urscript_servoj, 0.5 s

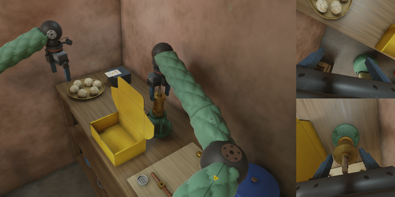R joints 93 2 -80 64 88 -99 169, 885 196 200, 0 0 -100, 96 -30 0, 70. L joints 60 77 -37 107 90 -114 26, 641 601 248, 0 0 -100, 0 -100 0, 110. Torso joints 532. Base. Camera 208 -313 804, 61 52 -59, 66 -75 3
servoj([1.6168, 0.0404, -1.4011, 1.1244, 1.5331, -1.7356, 2.9557]) # right
rq_move(92) # right
servoj([1.0517, 1.3481, -0.6460, 1.8615, 1.5746, -1.9960, 0.4609]) # left
rq_move(0) # left
set_torso([0.532])
set_base([0.000, 0.000, 0.0000])

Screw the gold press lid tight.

servoj([1.6230, 0.0387, -1.4078, 1.1242, 1.5363, -1.7312, 2.2677]) # right
servoj([1.0553, 1.3459, -0.6450, 1.8595, 1.5749, -2.0008, 0.4610]) # left
set_torso([0.529])
